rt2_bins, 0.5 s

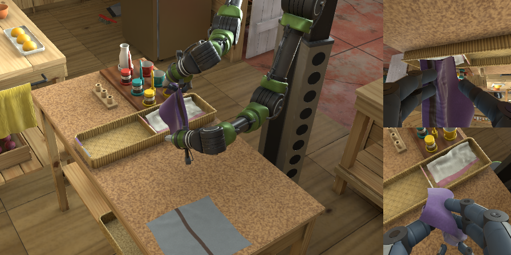R 526 199 317, -11 -52 -85, -98 20 0, 0, tips 0 -6 141, 12 5 143, -12 6 144. L 542 287 173, -15 -80 -57, 98 -21 3, 28, tips 0 23 146, 12 -21 147, -12 -22 147. Base. Camera 986 1447 1183, -31 -73 -61, -93 36 3

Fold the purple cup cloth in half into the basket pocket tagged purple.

0 129 128 129 128 128 128 255 128 128 128 128 128 128 128 128 128 129 136 128 128 128 128 72 128 150 128 128 106 128 128 105 128 128 128 128
